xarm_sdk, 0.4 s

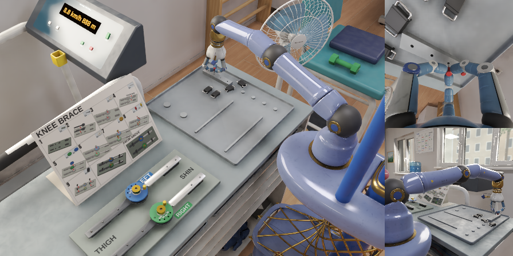R 713 -137 45, 5 -1 -100, 100 0 5, 8, tips 0 -12 132, 10 6 132, -10 6 132. Base. Camera -128 1030 1138, 44 -53 -72, -76 -65 1
arm.set_servo_cartesian([713.0, -136.9, 45.1, 177.3, 0.6, 89.9])
arm.set_gripper_position(46)
arm.move_thumb(0.0, -12.0, 132.2)
arm.move_index(10.2, 5.8, 132.2)
arm.move_middle(-10.3, 5.9, 132.3)
base.move(0.0, 0.0, 0.0)

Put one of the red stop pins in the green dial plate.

arm.set_servo_cartesian([712.4, -136.6, 54.3, 177.4, 0.5, 89.9])
arm.set_gripper_position(0)
arm.move_thumb(0.0, -8.4, 129.7)
arm.move_index(5.5, 3.0, 128.9)
arm.move_middle(-5.0, 2.9, 129.2)
